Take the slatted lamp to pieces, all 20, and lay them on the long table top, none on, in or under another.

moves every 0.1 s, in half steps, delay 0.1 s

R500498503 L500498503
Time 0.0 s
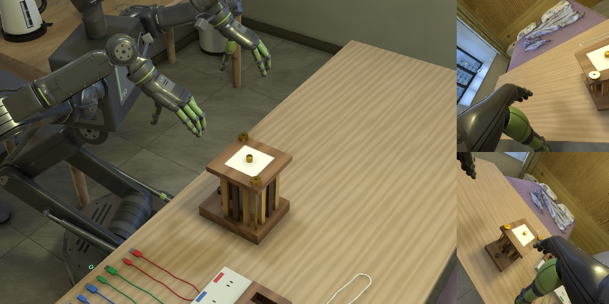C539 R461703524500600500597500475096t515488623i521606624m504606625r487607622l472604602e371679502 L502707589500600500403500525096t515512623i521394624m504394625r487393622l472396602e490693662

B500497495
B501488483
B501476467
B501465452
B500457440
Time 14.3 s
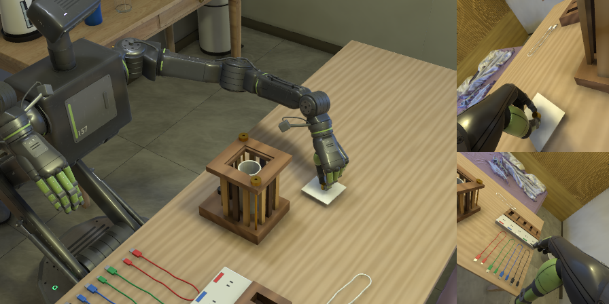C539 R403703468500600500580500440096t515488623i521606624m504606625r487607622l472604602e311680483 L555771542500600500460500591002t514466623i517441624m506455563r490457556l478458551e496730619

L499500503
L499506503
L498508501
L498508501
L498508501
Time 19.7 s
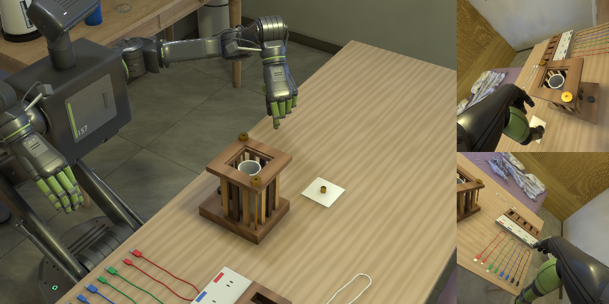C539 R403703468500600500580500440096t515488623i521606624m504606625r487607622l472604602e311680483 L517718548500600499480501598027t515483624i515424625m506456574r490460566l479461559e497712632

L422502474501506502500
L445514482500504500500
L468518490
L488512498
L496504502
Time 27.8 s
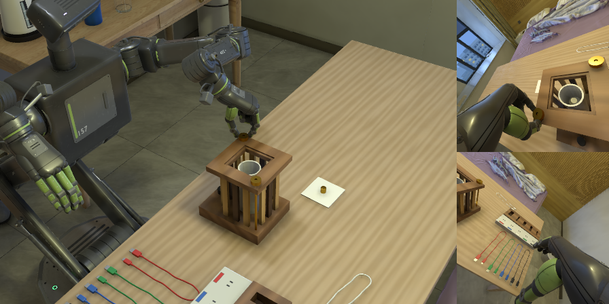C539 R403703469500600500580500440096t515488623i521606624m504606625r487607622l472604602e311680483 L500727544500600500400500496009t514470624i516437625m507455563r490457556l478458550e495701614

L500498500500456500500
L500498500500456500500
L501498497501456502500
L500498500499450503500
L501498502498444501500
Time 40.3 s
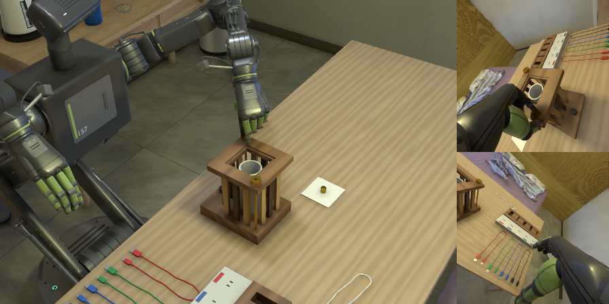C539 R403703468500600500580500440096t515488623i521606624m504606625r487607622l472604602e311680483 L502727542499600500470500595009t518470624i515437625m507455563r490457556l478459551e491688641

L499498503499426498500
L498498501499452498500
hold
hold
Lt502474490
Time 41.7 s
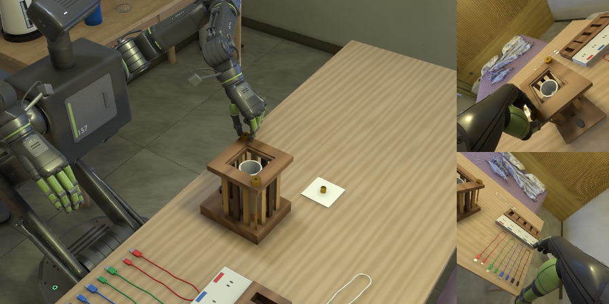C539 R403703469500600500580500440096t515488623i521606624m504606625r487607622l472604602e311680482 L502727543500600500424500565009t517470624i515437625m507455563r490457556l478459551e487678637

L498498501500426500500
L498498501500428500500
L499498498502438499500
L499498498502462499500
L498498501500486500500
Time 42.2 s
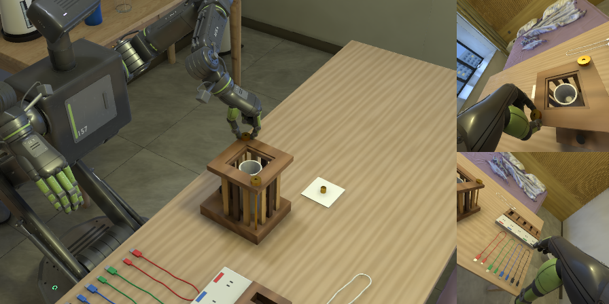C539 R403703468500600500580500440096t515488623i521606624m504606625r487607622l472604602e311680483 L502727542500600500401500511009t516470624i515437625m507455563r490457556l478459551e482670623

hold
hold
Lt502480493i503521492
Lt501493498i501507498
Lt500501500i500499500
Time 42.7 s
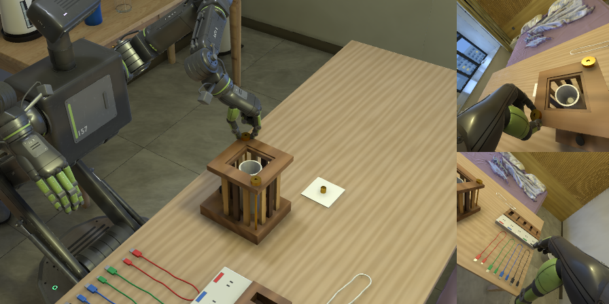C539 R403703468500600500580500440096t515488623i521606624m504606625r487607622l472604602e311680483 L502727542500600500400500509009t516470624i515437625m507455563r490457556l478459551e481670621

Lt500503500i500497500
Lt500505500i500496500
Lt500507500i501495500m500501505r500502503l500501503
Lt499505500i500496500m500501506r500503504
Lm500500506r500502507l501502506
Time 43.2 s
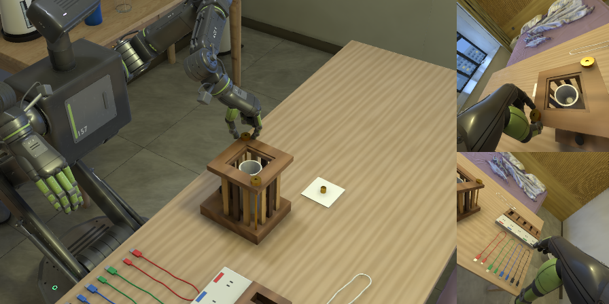C539 R403703468500600500580500440096t515488623i521606624m504606625r487607622l472604602e311680483 L501727542500600500400500509018t515476624i515430625m507456565r490458558l478459552e481669621

L501498502500504500500m500500506l500501503e497494503
L501500502500526500500m500500505r500501503
L501500502500552500500m500500502r500500502l500500502
L502500504500576500500m500500502r500500502
L502498504498592501500e525544572
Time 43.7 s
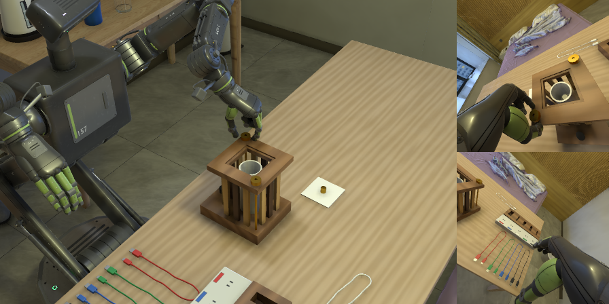C539 R402703468500600500580500440096t515488623i521606624m504606625r487607622l472604602e311680483 L501727542500600501406500535020t515478624i515429625m507456572r490460564l478461557e483671626

L502498504498596501500r500500502l500500502
L499498503500598500500r500500501
L501498502500596500500
L502498499498594501500e530576509
L500498500498596501500e534590484
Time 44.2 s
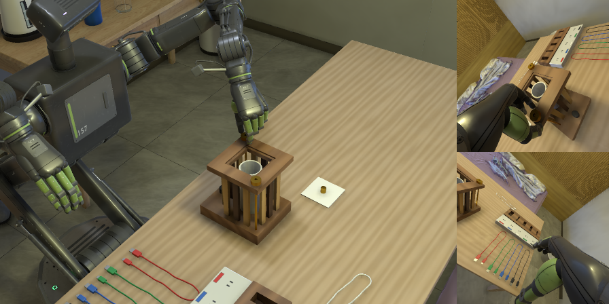C539 R403703468500600500580500440096t515488623i521606624m504606625r487607622l472604602e311680483 L501727542501600501468499595020t515478624i515429625m507456574r490460566l478461559e489685640

L501500502501600502500
L501500502500602500500
L500498500498600501500
L498498501498594501500
L499498503500580500500
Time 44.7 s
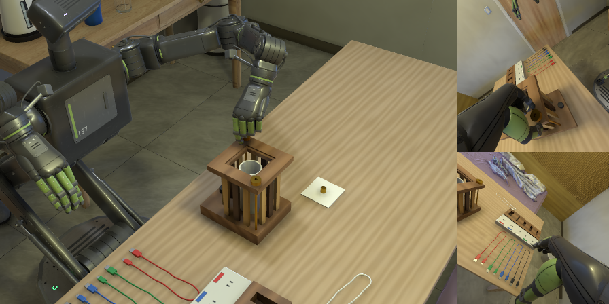C539 R403703468500600500580500440096t515488623i521606624m504606625r487607622l472604602e311680483 L501727542500600500556500583020t515478624i515429625m507456574r490460566l478461559e496701630

L499500503500554500500
L499500503500526500500
hold
hold
Lt500496501i500505500
L500496500
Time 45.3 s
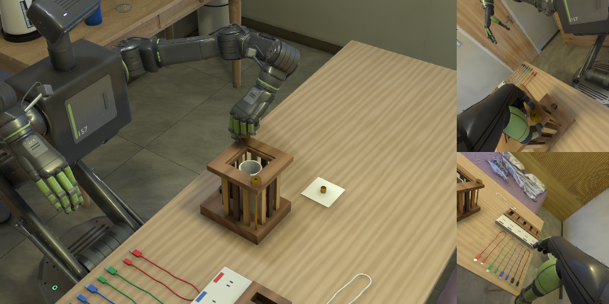C539 R403703468500600500580500440096t515488623i521606624m504606625r487607622l472604602e311680483 L501727542499600500580501560020t515478624i515429625m507456574r490460566l478461559e496703618

Lt500496500i500505500
Lt500494500i500505500
Lt500494500i500505500
Lt500500499i500506500
Lt500497499i500503499
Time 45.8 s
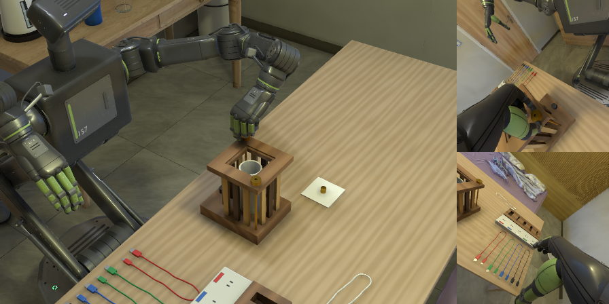C539 R403703468500600500580500440096t515488623i521606624m504606625r487607622l472604602e311680483 L501727542500600500580500560011t515472625i515436626m507456574r490460566l478461559e496702618

Lt501490497i501509497m500500499r500500499l501500499
Lt502483496i503514495m500500497r500500497l501500497
Lt502481494i503516494
L499498503499488498500m500500497r500500497l501500497
L499498503499464498500t502482495m500500497r500500497l500500498e503494540
L500498504500438500500i502516495m500500497r500500497l500500498
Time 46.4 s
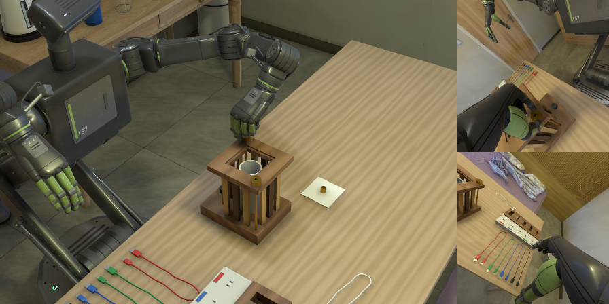C539 R403703468500600500580500440096t515488623i521606624m504606625r487607622l472604602e311680483 L501727542500600500578500563009t515471624i516438625m507456571r490460563l479461556e496702619

L500498504500416500500m500500497r500500497l500500498
L499498503500404500500e492480575
L499498503500402500500t504483495i502517494m500500497r500499497l500499498
L499498503500404500500
L498498501500404500500m500500497l500499498
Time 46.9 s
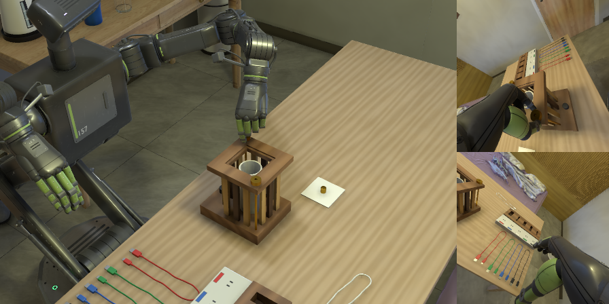C539 R403703468500600500580500440096t515488623i521606624m504606625r487607622l472604602e311680483 L502727542500600501513499599009t513470624i515437625m507456567r490460559l479460553e495698636

L498498501499402498500r499499498e484454509
L498498501499400498500
L498498501500398500500m500499499r500499499l500499499
L498498501500398500500e484446444
L498498501502402499500t505483495r500498499
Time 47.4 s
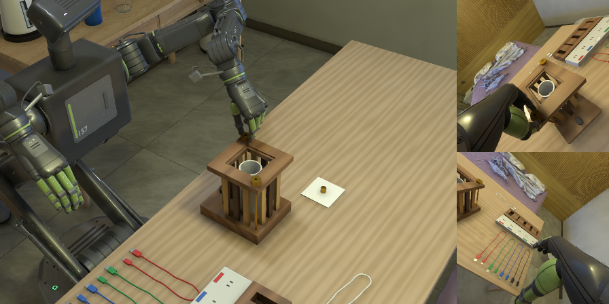C539 R403703468500600500580500440096t515488623i521606624m504606625r487607622l472604602e311680483 L502727542499600500429500571009t513470624i515437625m507456564r490458556l478459551e491687636

L496498502502414499500
L496498502502432499500t504486496i502513496
L498498501502458499500t501495499i501505499r500501500
Lt500501500i500499500
Lt500503500i500497500
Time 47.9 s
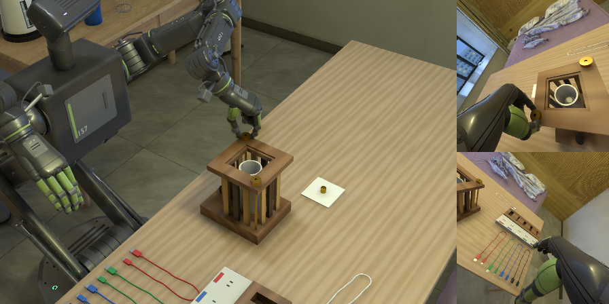C539 R403703468500600500580500440096t515488623i521606624m504606625r487607622l472604602e311680483 L502727542500600499401500510010t514470624i515436625m507455563r490457556l478458551e487679622

L498500501502500499500t501505500i500496500
Lt501507500i500494500m500500503r500500503l500501501
Lt501504500m500502507r500501503l500502505
Li500498500m499502508r500502507l500501504
L502498504500502500500t501500500m499501507r500500505l501501506
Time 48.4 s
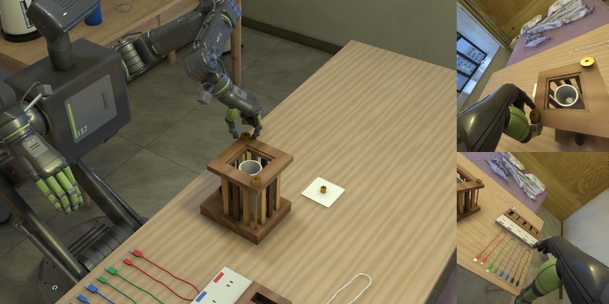C539 R403703468500600500580500440096t515488623i521606624m504606625r487607622l472604602e311680483 L501727542500600500400500509020t514477624i515429626m507456566r490458558l478460552e487678621

L501498502500524500500r500500503e502502521
L501498502500550500500r500500502l501501504
L500498504500574500500m500499502r500500502l500500502
L500500504500590500500l500500501
L502498504498598501500r500500502e514544566
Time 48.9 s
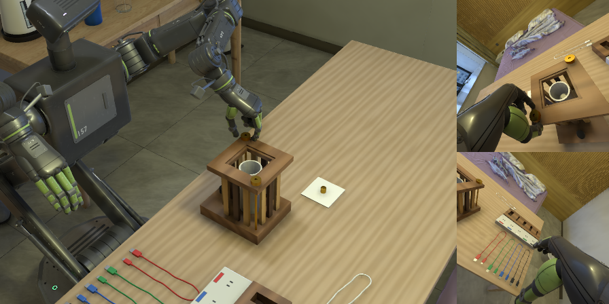C539 R403703468500600500580500440096t515488623i521606624m504606625r487607622l472604602e311680483 L501727542500600501409500542019t515477624i515429626m506457573r490459564l479461559e489682629

L501498502499602503500
L501498502498600501500
L503498501498598501500
L503498501498600501500e522568480
L500498500500604500500
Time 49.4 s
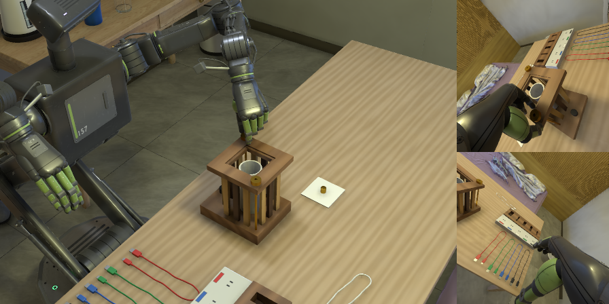C539 R403703468500600500580500440096t515488623i521606624m504606625r487607622l472604602e311680483 L501727542500600501478499598020t515477624i515429626m506456574r490459566l479461559e493694640

L501500502500606500500
L500498500498602501500
L498500501498590501500
L498498501500574500500e496496432
L499498503500548500500
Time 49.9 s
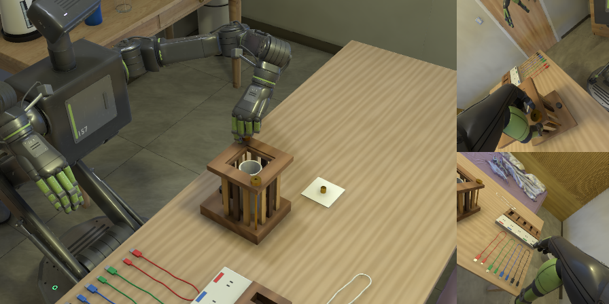C539 R403703468500600500580500440096t515488623i521606624m504606625r487607622l472604602e311680483 L501727542500600500565501576020t515477624i515429626m506456574r490459566l479461559e496705624

L499498503499522498500
hold
L499498503502500499500t500499500i500502500
Lt500495500i500506500
L501496502
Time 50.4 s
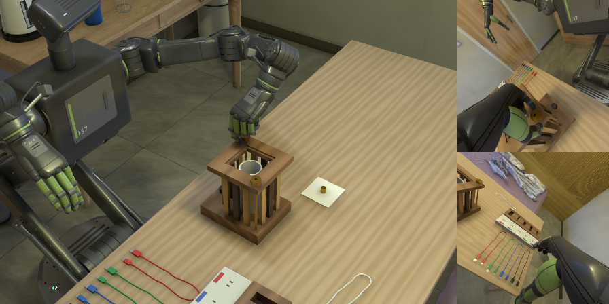C539 R403703468500600500580500440096t515488623i521606624m504606625r487607622l472604602e311680483 L501727542500600500580500560019t515477624i515429626m506456574r490459566l479461559e496704618

L501496502t500496500i500506500
Lt500496500i500506500
Lt500496500i500506500
Lt500497499i500505498
Lt501491497i502511496m500500498r500500498l500500498
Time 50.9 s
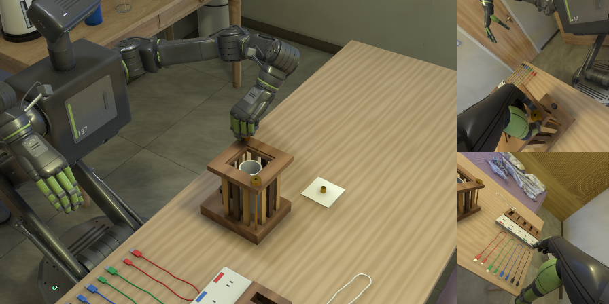C539 R403703468500600500580500440096t515488623i521606624m504606625r487607622l472604602e311680483 L501726542500600500580500560011t515472625i515436626m506456574r490459566l479461559e496704617

Lt502484495i503516494m500500497r500500497
L501498502500484500500t502483495i503517494l501500497
L499498503500458500500m500500497r500500497
L500498504499432498500m500500497r500500497l501499498e503494570
L500498504499412498500m500500497l500500498
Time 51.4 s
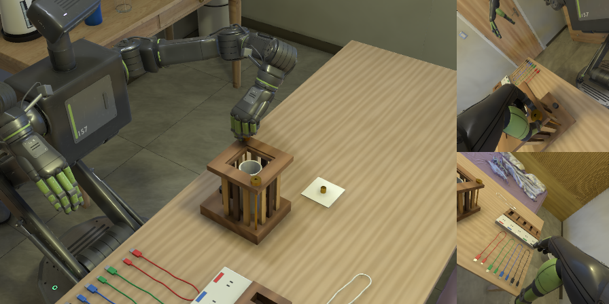C539 R403703468500600500580500440096t515488623i521606624m504606625r487607622l472604602e311680483 L501727542500600501570499571010t515472624i516438625m506456571r490459563l479461556e496704621

L499498503498402501500m500500497r500500497l500500498
L499498503498398501500e489474563
L499498503500400500500m500500497r499499497l500499498
L499498503500402500500
L499498503499402498500m500500497r500499498l500499498
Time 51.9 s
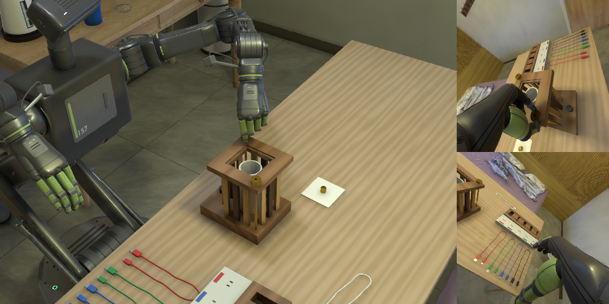C539 R403703468500600500580500440096t515488623i521606624m504606625r487607622l472604602e311680483 L502727542500600501490499600009t514471624i516438625m506456567r490459559l479460553e494698638

L497498503499400498500e487450479
L496498502500398500500t504484495m500499498r500499499l500499499
L498498501500398500500
L498498501502404499500e484456429
L498498501502418499500
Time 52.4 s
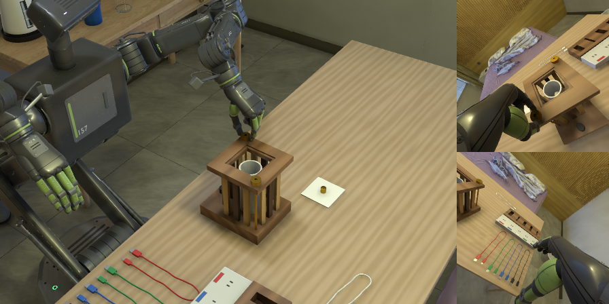C539 R403703468500600500580500440096t515488623i521606624m504606625r487607622l472604602e311680482 L502727542499600499414500552009t513471624i516437625m506455563r490458557l478459551e492687632

L496498502502438499500
L498498501502468499500t505484496m500500499r500499499
L498498501502490499500
hold
hold
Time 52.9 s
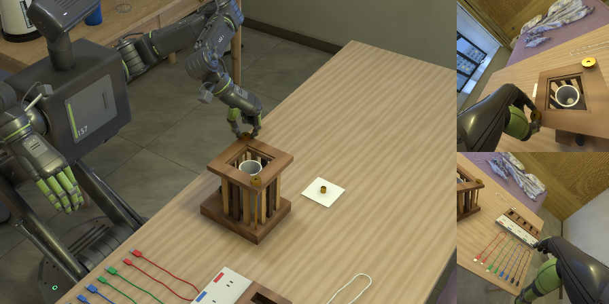C539 R403703468500600500580500440096t515488623i521606624m504606625r487607622l472604602e311680483 L502727542500600499400500509010t514471624i516437625m506455563r490457556l478458551e489682621

hold
L497496499
hold
L498494501
L498492501
L497490499
L498498501
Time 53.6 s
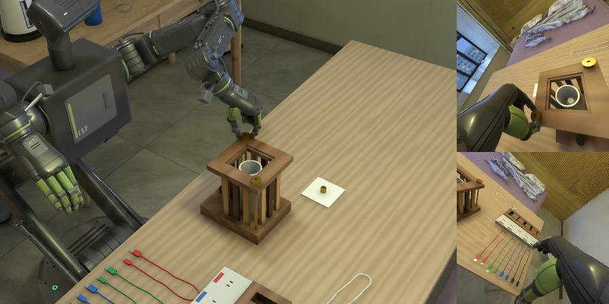C539 R403703468500600500580500440096t515488623i521606624m504606625r487607622l472604602e311680483 L502726542500600500400500509010t514471624i516437625m506455562r490457556l478458551e489682621

hold
hold
hold
Lt505484495
hold
Lt505485495i502516495
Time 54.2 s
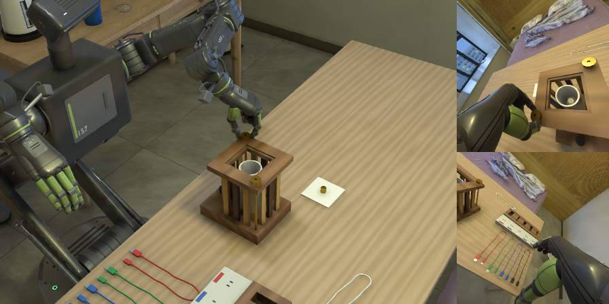C539 R403703468500600500580500440096t515488623i521606624m504606625r487607622l472604602e311680483 L502726543500600500400500509010t515471624i516437625m506455562r490457556l478458551e489682621

Lt502493498i501508498
L497496499t499500500i501500500
Lt499503500i500498500
Lt499504500i500496500
Lt501507500i500494499m500501503r500501502l500501501
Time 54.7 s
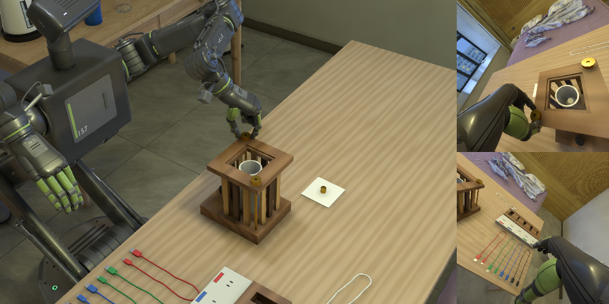C539 R403703468500600500580500440096t515488623i521606624m504606625r487607622l472604602e311680483 L501726542500600500400500509013t514473624i516434626m506455562r490457556l478458551e489682621

Lt501505500i500494499m500502507r500501504l501503503
Li500496500m500501508r500503505l501502505
Lm500501507r500501506
L501500502500508500500m500500505l500500502
L503500501500522500500r500500504l500500502
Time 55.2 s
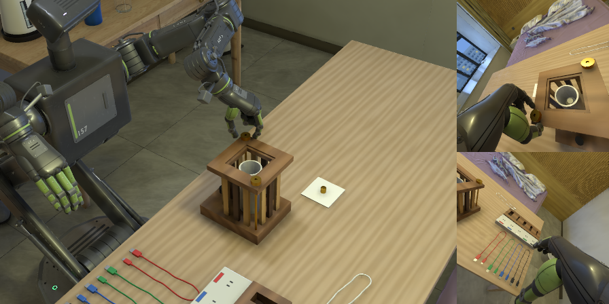C539 R403703468500600500580500440096t515488623i521606624m504606625r487607622l472604602e311680483 L501726542500600500400500510021t515478624i516428625m506457571r490460562l479461556e489682621

L503500501500538500500
L501500502500552500500m500500501l500500502
L500500504500572500500r500500501l500500502
L500498504498592501500e512536566
L502498504499602503500
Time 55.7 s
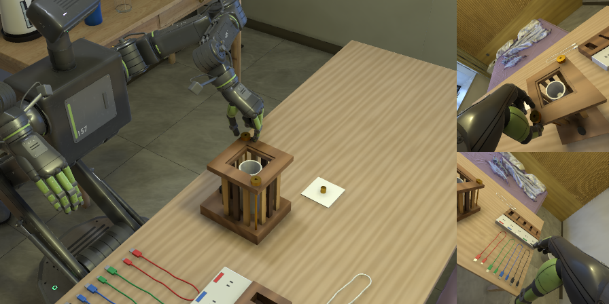C539 R403703468500600500580500440096t515488623i521606624m504606625r487607622l472604602e311680483 L502727542500600501417500556021t515478624i516428625m506457574r490460566l479461559e491687630

L501498502498602501500
L501500502498600501500
L500498500498598501500
L500498500500598500500e515548472
L501498502500602500500
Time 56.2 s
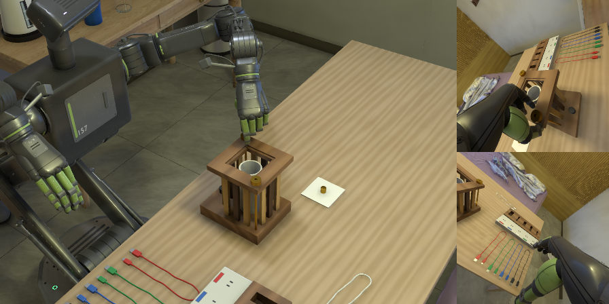C539 R403703468500600500580500440096t515488623i521606624m504606625r487607622l472604602e311680482 L502726542500600500495500600021t515478624i516428625m506457574r490460566l479461559e494698638

L501500502500606500500
L500498500498608501500
L498500501500602500500e496494411
L498500501500584500500
L499498503500560500500
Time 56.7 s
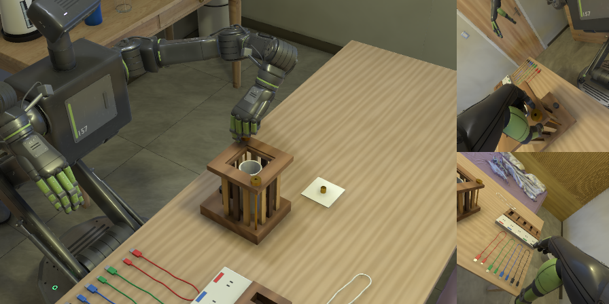C539 R403703468500600500580500440096t515488623i521606624m504606625r487607622l472604602e311680483 L502727542500600500578500562021t515478624i516428625m506457574r490460566l479461559e496704620

L499498503500532500500
hold
hold
Lt500496500i500505500
hold
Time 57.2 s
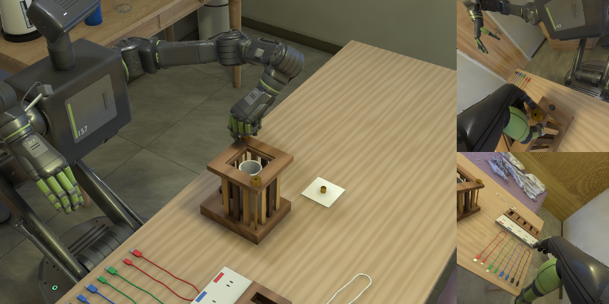C539 R403703468500600500580500440096t515488623i521606624m504606625r487607622l472604602e311680483 L502726542499600500589501545021t515478624i516428625m506457574r490460566l479461559e495704612

hold
Lt500497500i500505500
Lt500497500
Li500505500
Lt500497500
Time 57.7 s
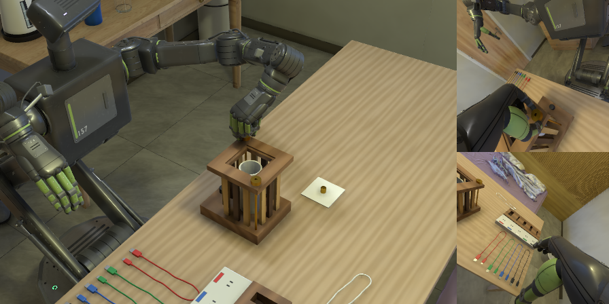C539 R403703468500600500580500440096t515488623i521606624m504606625r487607622l472604602e311680483 L502726542500600500589500545012t515473624i516436626m506457574r490460566l479461559e495704612

Lt500496499i500505498
Lt500490497i501511496m500500497r500500497l500500498
Lt501484495i502517494l501500497
L501498502499490498500m500500497r500500497
L501498502499468498500i503516495m500500497r500500497l501499497
L500498504500444500500m500500497e508498562
L502498504500422500500t501485496m500500497r500500497l500500498
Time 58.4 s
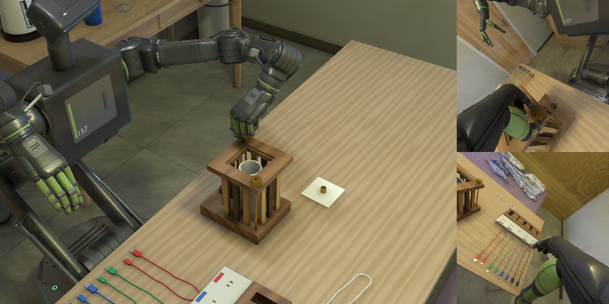C539 R403703468500600500580500440096t515488623i521606624m504606625r487607622l472604602e311680483 L502727542500600500581500559009t515471624i516438625m507457570r490460562l479460555e496704615

L500496504500408500500m500500497r500500497l500500498
L499498503498402501500
L499498503498400501500t504485496m500500497r500499497l500499498e490476571
L499498503500400500500
L499498503500400500500
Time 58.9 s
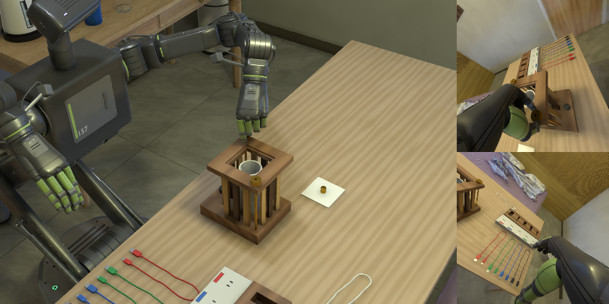C539 R403703468500600500580500440096t515488623i521606624m504606625r487607622l472604602e311680483 L502727542500600501508499600009t513471624i516438625m507457565r491459558l479460552e495701635

L498498501499402498500m500499498r499499499l500499499
L498498501499404498500
L498498501500402500500e489452468
L497498499500402500500t505484496m500499499r500498499
L497498499502402499500
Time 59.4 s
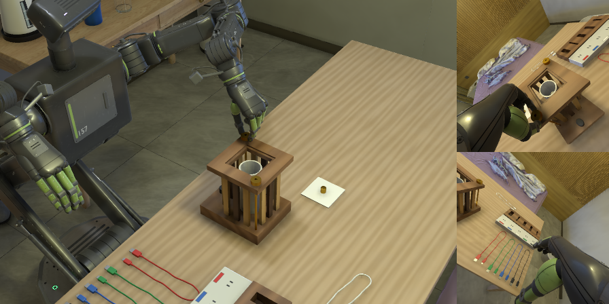C539 R403703469500600500580500440096t515488623i521606624m504606625r487607622l472604602e311680483 L502726542499600500426499567010t513471624i516438625m507455563r490458556l478458551e492691636

L497498499502404499500e483458423
L497498499502410499500t506484495
L497498499502424499500
L497496499502444499500e482478447
L499494498502464499500
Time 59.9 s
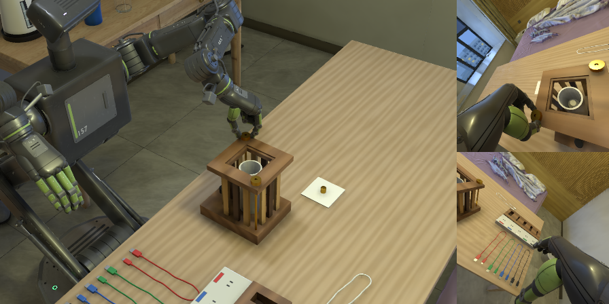C539 R403703468500600500580500440096t515488623i521606624m504606625r487607622l472604602e311680483 L502726543500600499400500494010t513471624i516438625m507455562r490457556l478458551e489682619

L499494498502482499500t507485496e489484479
hold
hold
hold
L500498500500500500500
